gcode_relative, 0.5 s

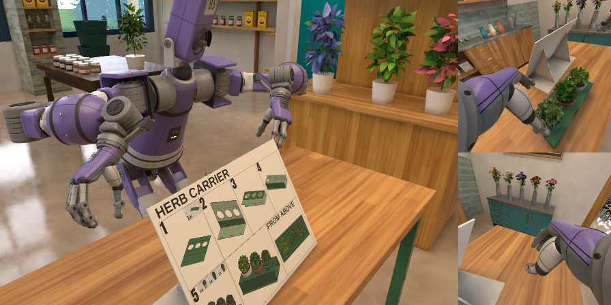R 495 -493 201, 45 -9 -89, 7 -99 13, 39, tips 15 20 124, 21 74 125, 4 74 125, -13 75 121. L 434 70 194, -17 -36 -92, -90 44 0, 96, tips 15 11 123, 24 -105 125, 6 -106 125, -10 -41 64. Base. Camera 1073 -724 588, -65 64 -40, 70 71 1

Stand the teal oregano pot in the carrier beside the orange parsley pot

T1 G91 G1 X0.0 Y0.0 Z0.0 A0.0 B0.0 C0.0 S39.4
T2 G91 G1 X4.2 Y10.5 Z38.0
T2 M100 (thumb) 0.0 -0.9 0.1
T2 M100 (ring) 0.0 1.0 1.4
